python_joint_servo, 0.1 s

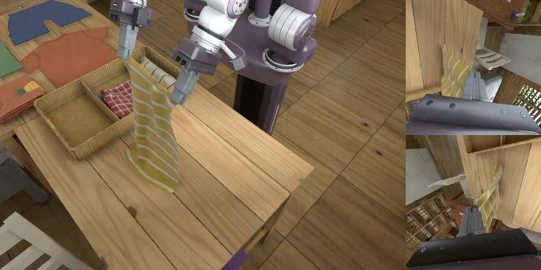R joints -20 -6 21 110 3 18 -77, 468 -40 395, 56 22 -80, -82 0 -57, 2. L joints -2 -12 23 115 -1 15 -88, 469 175 393, 62 -2 -78, 79 0 62, 2. Torso joints 777. Base. Camera 734 536 831, -42 -44 -79, -72 69 -1
right.servo_j([-0.342, -0.103, 0.372, 1.917, 0.058, 0.314, -1.351])
right.gripper.move(0.002)
left.servo_j([-0.035, -0.206, 0.407, 2.016, -0.012, 0.256, -1.533])
left.gripper.move(0.002)
torso.move(0.777)
base.move(0.000, 0.000, 0.000)

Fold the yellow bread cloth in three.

right.servo_j([-0.360, -0.130, 0.387, 1.969, 0.054, 0.329, -1.326])
right.gripper.move(0.000)
left.servo_j([-0.027, -0.239, 0.424, 2.077, 0.018, 0.260, -1.567])
left.gripper.move(0.001)
